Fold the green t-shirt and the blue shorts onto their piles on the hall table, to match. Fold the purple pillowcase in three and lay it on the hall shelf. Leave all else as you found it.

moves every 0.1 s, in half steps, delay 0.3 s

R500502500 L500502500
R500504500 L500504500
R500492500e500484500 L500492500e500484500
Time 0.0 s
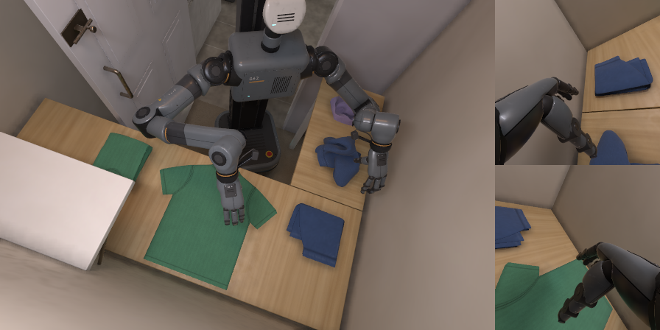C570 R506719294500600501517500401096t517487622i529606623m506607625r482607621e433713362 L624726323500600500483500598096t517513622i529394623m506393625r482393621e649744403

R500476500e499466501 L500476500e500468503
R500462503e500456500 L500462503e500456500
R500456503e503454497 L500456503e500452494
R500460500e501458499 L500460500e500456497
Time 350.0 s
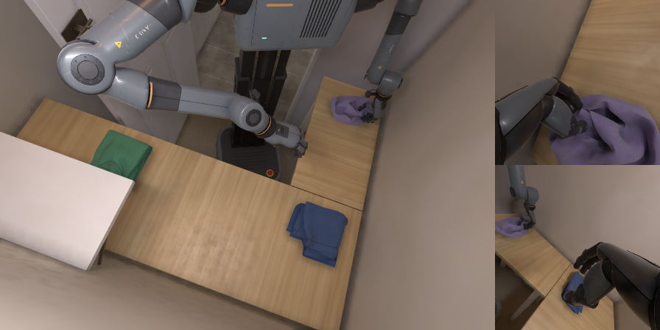C570 R546690335518598498597482484050t517514624i527580625m506580625r484580621e432614338 L657763410475590535448457574024t517473623i525433624m506432624r486434621e642633452

L497508500504500502500i499508498r500503500
L499508501504500502500t502488495i499510497m500504499r500503500
L500508503t502488495i499511497m500505499r500503500
L498506504t502487495i499512496r500503500
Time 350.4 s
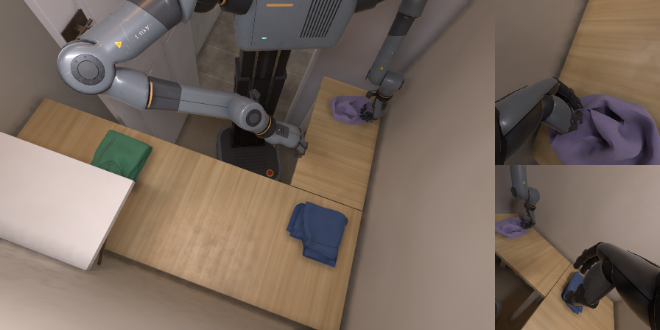C570 R546690335518598498597482484050t517514624i527580625m506580625r484580621e432614338 L657764411473589538449453572000t518456618i525441622m506440622r486438621e644632449

L496506504t502487495m500504500r500503500
L497506503t502486494i499513495m500504499r500503500
L498506504t502485493i499514495
Lm500504498r500502500
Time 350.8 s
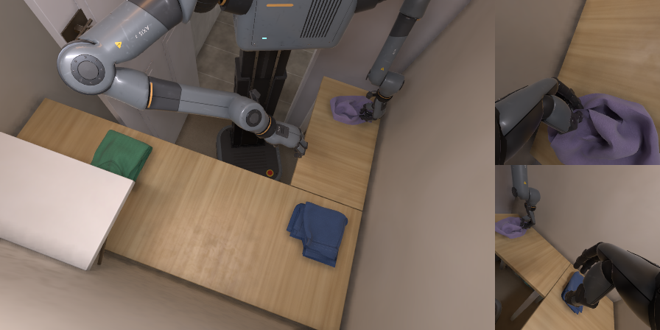C570 R546690334518598498597482484050t517514624i527580625m506580625r484580621e432614338 L656763411472588540449452571000t517455619i525441623m506443622r486442621e645631449

L499506501
L499506501i499515495
L499508501
Lt503484493m500505499
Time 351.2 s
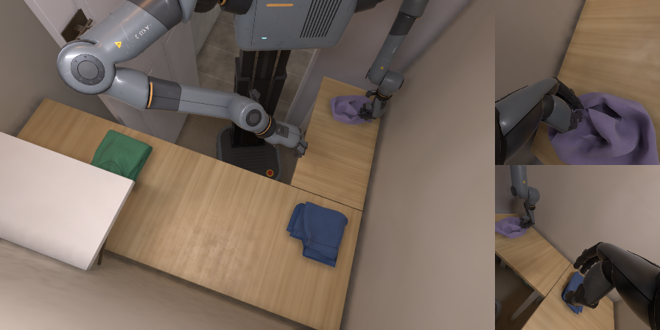C570 R546690335518598498597482484050t517514624i527580625m506580625r484580621e432614338 L656763412472588540449452571000t517455619i525441624m506444623r487445621e645631449

Li499515494r500501500
hold
L497504497t503483492i499516494m500506498r500502500
L496500493497502500500
L495492489496504498500t503482492
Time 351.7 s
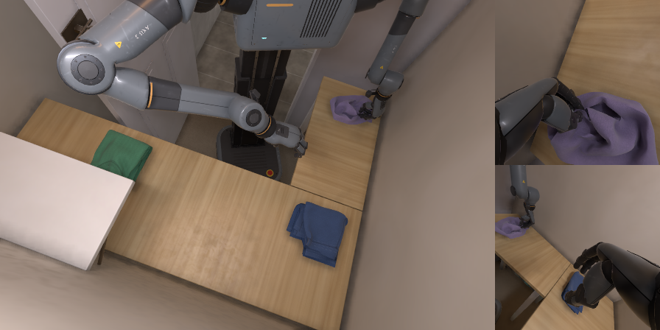C570 R546690335518598498597482484050t517514624i527580625m506580625r484580621e432614338 L656763412472588540449452571000t517455620i525442624m506444623r487446621e645631449

L491488484496504496500
L489484483496504496500i499516493m500506497r500501500
L489482483494506497500t504481491i499517493e494486511
L491480479493506496500e494484511
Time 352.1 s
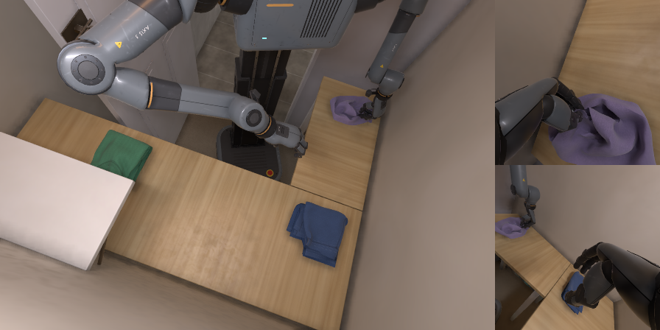C570 R546690335518598498597482484050t517514624i527580625m506580625r484580621e432614338 L654760409475589538450455574000t516455620i524442625m506445624r487448621e644629452

L489480477493504496500
L488484478494504497500
L489486483494504497500
L492490486496504498500
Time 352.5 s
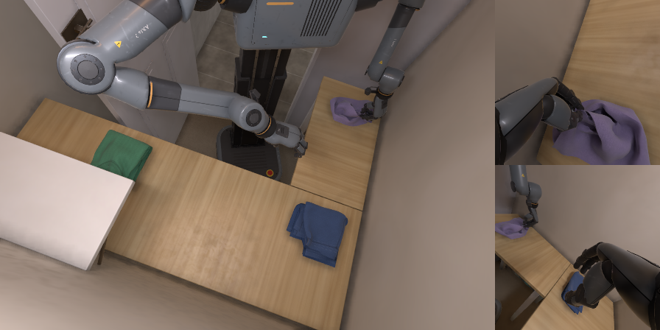C570 R546690335518598498597482484050t517514624i527580625m506580625r484580621e432613338 L653755405479591535452459577000t516455620i524442625m506445624r487449621e643627454

L496498493497502500500
L499502496
hold
hold
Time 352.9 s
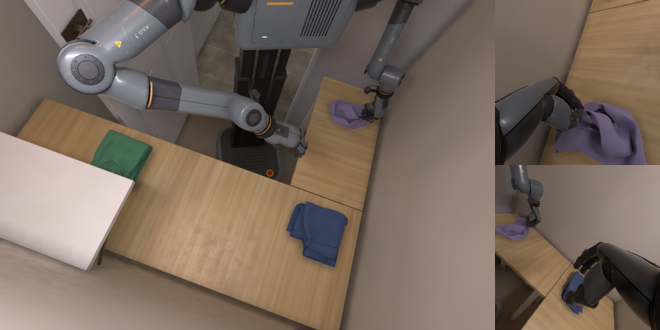C570 R546690335518598498597482484050t517514624i527580625m506580625r484580621e432613338 L651750402481593533453463580000t516455621i524442625m506445624r487449621e641625456

hold
hold
hold
hold
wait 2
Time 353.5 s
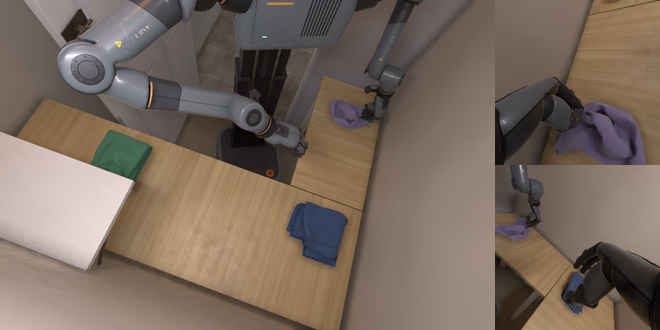C570 R546690335518598498597482484050t517514624i527580625m506580625r484580621e432613338 L650750402481593532453463580000t516455621i524442625m506445624r487449621e641624456

hold
hold
hold
hold
hold
hold
hold
Lm500507497
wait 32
R499510499 L497508497500502500500
R496510496500502500500 L495508494499502499500
R492512491499504499500 L493506490499504499500
R489516488500506497500t500499500i500501500m500501500r500501500 L492504486499506499500
R486518483500508497500 L488502478499508499500
R485520476500510497500 L485502473496508498500
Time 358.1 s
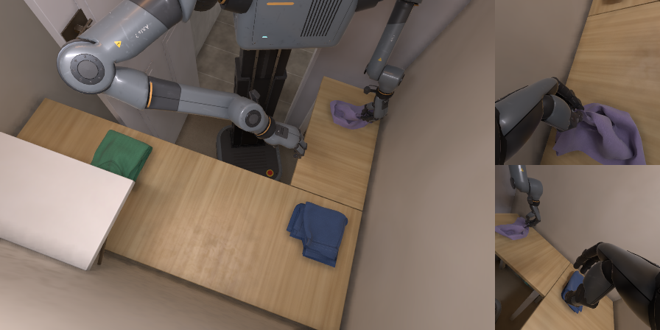C570 R545691333518598497597482482050t517514624i527580625m506580625r484580621e431614339 L650750400482593532454464581000t516455621i524443625m506445624r487449621e641625457

R481524474500512497500 L485502467496510498500
R478524471499514496500 L481502463496510498500
R477524467497516497500 L480500458496512498500
R476526465497516497500t500499500i500501500m500501500r500501500 L477498455496514498500
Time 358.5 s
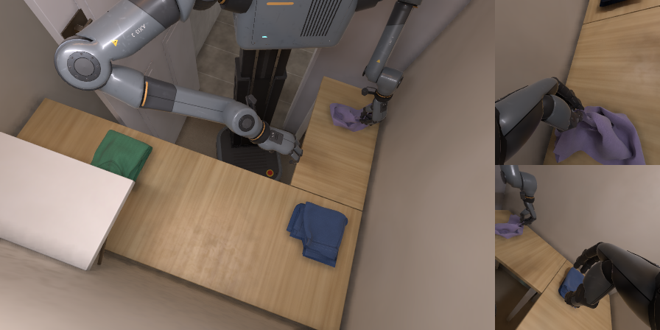C570 R542693329520598497595480476051t517513624i527580625m506581625r484581621e429616342 L647749396485594531458466584000t516455621i524443625m506445624r487449621e641626456

R474528461499516496500 L475498453494514497500
R474530461499518496500t500499500i500501500r500501500 L475498450494514497500
R473530460499520496500r500501500 L475498450493516498500
R470532459497520494500t500499500i500501500m500501500r500501500 L473498448493518498500
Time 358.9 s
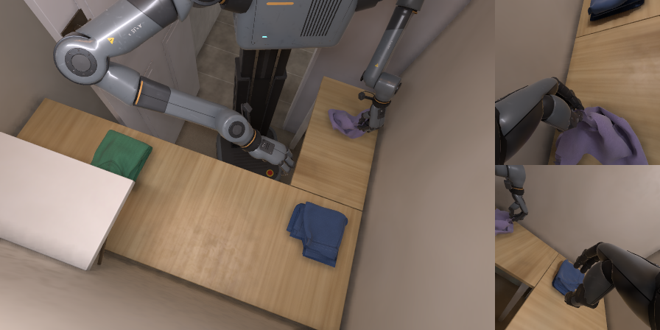C570 R537697322522597493591477466052t516513624i527581625m506581625r484581621e425620348 L643747386489595529467469589000t516455621i524443625m506445624r487449621e642628453

R469532458496518496500 L473498448494516500500
R467532457497520497500t500499500i500501500m500501500r500501500 L475498447494516500500e519512471
R469532455496520496500 L472496444493516498500e518512469
R470532457496520496500t500499500i500501500m500501500r500501500 L471494443493516498500e515514469
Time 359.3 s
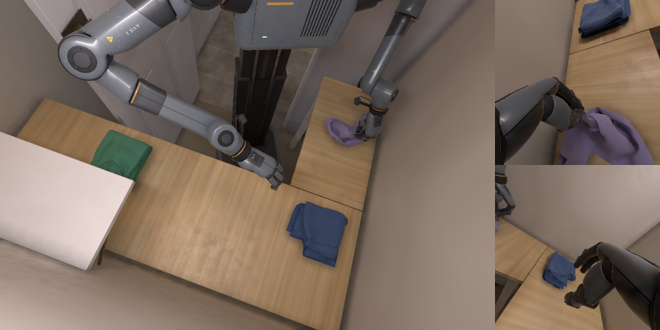C570 R530702313524596489584474453054t516512624i527582625m506582625r484582621e423626356 L637745374495597525477474594000t516455621i524443625m506445624r487449621e644631450

R470530459496520496500 L472496447493516501500
R470530459496520496500t500498500i500501500m500501500r500501500 L472498450493516501500
R471528461497518497500 L473498451494516500500
R474528461497518497500i500501500m500501500r500501500 L476498451494516500500
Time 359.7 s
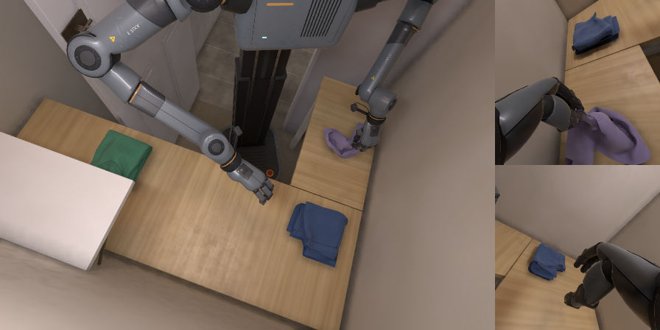C570 R524707303524595483575470441055t516511624i527583625m506583625r484583621e422634363 L631742362498598521489479597000t516455621i524443625m506445624r487449621e647634443

R476528460496518498500 L480498453493514501500
R476528462496516498500i500501500m500501500r500501500 L483498456493514501500
R477526467497516497500 L481498460494514500500
R478526471497514497500i500501500 L480500464494512500500
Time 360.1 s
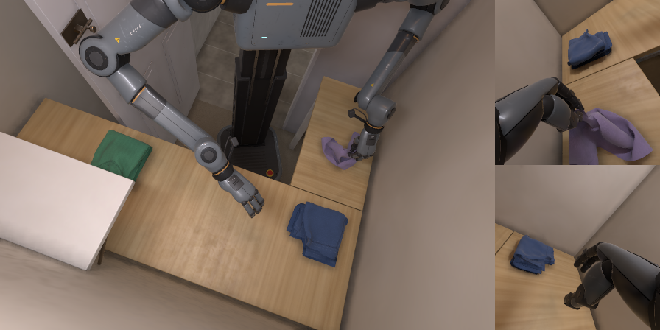C570 R517712294524594477566467432058t516510624i527583625m506584625r484584621e424641370 L625740351501599516501484599000t516455621i524443625m506445624r487449621e650638436

R480524475496512498500 L483502467496510501500
R482520478496512498500 L485502473496508501500
R485516481497510500500 L488502476497508500500
R489514486499506499500 L489504480499506501500
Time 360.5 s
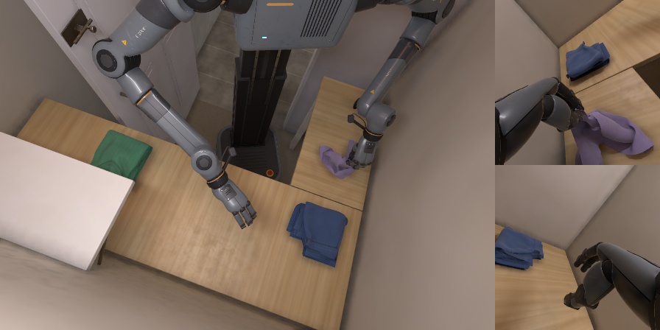C570 R512716286523593473557464426059t516509624i527584625m506584625r484585621e427648374 L621738342502599512511488599000t516455621i524443625m506445624r487449621e651640430

R493512490499504499500 L493506487499504501500
R496510493 L496506493
R497508497499502501500
R500508500
